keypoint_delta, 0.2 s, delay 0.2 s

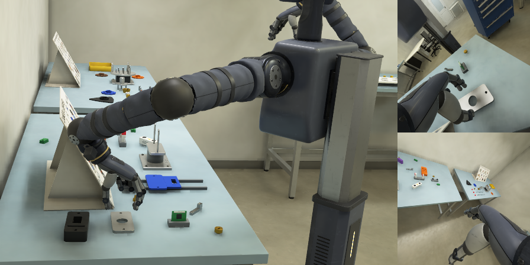R 346 197 2171, 0 100 0, -79 0 61, 96, tips 15 -12 123, 21 106 124, 4 106 125, -13 107 122, -28 104 102. L -158 585 1359, 2 100 0, -98 2 -21, 56, tips 15 -12 124, 24 -82 126, 6 -82 125, -10 -40 67, -21 -39 60. Base. Camera 1490, 2 27 96, 100 -8 0

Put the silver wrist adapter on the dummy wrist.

R500500500 L501521501502500502502499502t500500500i500500500m500500500r500500499l500500500 B500500500
